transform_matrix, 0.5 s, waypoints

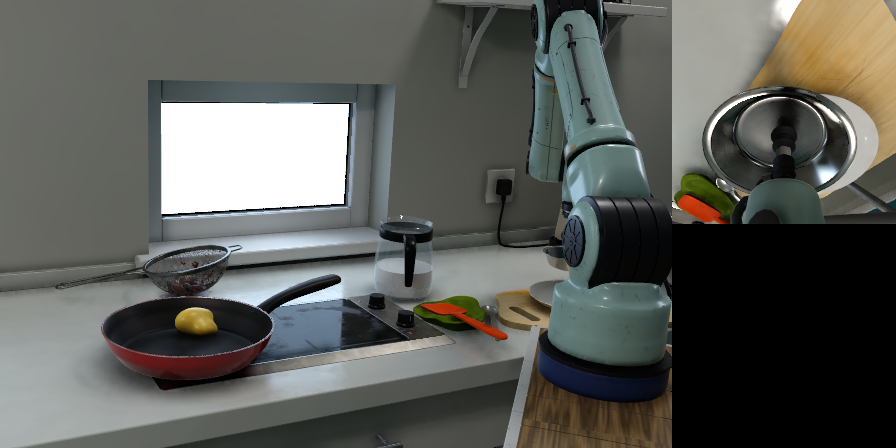R 313 -590 71, 0 0 -100, -99 -11 0, 0. Camera 318 1025 497, 29 -93 -23, -95 -30 5
matrix: 0.107 -0.994 0.000 0.313 -0.994 -0.107 -0.003 -0.590 0.003 0.001 -1.000 0.071; gripper: 0.000

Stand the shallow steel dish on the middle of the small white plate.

matrix: 0.092 -0.996 0.001 0.289 -0.996 -0.092 -0.003 -0.516 0.003 0.000 -1.000 0.053
